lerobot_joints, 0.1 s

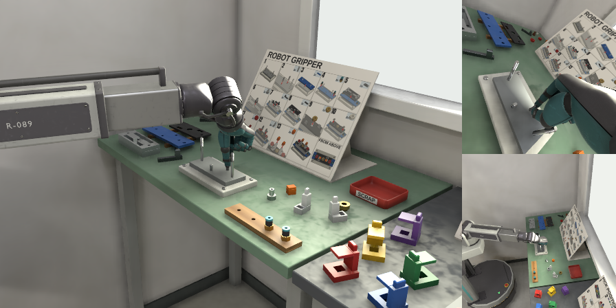R joints 38 91 130 33 -73 -57, 627 -319 55, -2 7 -100, 96 27 0, 0, tips 15 41 122, 16 58 121, 7 33 70, -8 29 64, -17 31 57. Torso joints 530. Base. Camera -281 -968 529, 76 53 -38, 58 -82 0
{"j1.pos": 38.2, "j2.pos": 91.2, "j3.pos": 129.5, "j4.pos": 32.9, "j5.pos": -73.0, "j6.pos": -56.8, "grip.pos": 0, "thumb_x.pos": 15.3, "thumb_y.pos": 41.0, "thumb_z.pos": 121.9, "index_x.pos": 16.4, "index_y.pos": 57.9, "index_z.pos": 121.3, "middle_x.pos": 6.6, "middle_y.pos": 32.9, "middle_z.pos": 70.3, "ring_x.pos": -7.5, "ring_y.pos": 28.7, "ring_z.pos": 64.2, "little_x.pos": -16.8, "little_y.pos": 30.9, "little_z.pos": 56.5, "t1.pos": 530.0, "forward.pos": 0.0, "left.pos": 0.0, "turn_left.pos": 0.0}

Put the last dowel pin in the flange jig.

{"j1.pos": 38.2, "j2.pos": 91.1, "j3.pos": 129.7, "j4.pos": 32.9, "j5.pos": -72.9, "j6.pos": -56.9, "grip.pos": 0, "thumb_x.pos": 17.2, "thumb_y.pos": 53.5, "thumb_z.pos": 116.7, "index_x.pos": 18.8, "index_y.pos": 46.0, "index_z.pos": 117.5, "middle_x.pos": 6.6, "middle_y.pos": 32.9, "middle_z.pos": 70.0, "ring_x.pos": -7.8, "ring_y.pos": 28.9, "ring_z.pos": 63.7, "little_x.pos": -16.1, "little_y.pos": 31.0, "little_z.pos": 56.9, "t1.pos": 530.0, "forward.pos": 0.0, "left.pos": 0.0, "turn_left.pos": 0.0}
